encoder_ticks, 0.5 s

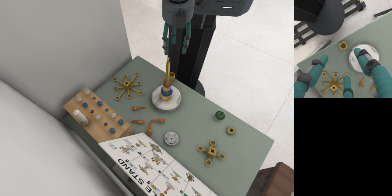R joints -60 116 22 140 -5 22 -46, 274 -64 222, -1 1 -100, 28 96 1, 66. Torso joints 877. Base. Camera 792 -33 706, -48 -17 -86, -21 97 -7
1364,3369,2297,3639,1986,2298,1530,66,877,0,0,2048

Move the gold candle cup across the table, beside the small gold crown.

1291,3422,2479,3614,2053,2109,1625,66,876,0,0,2048
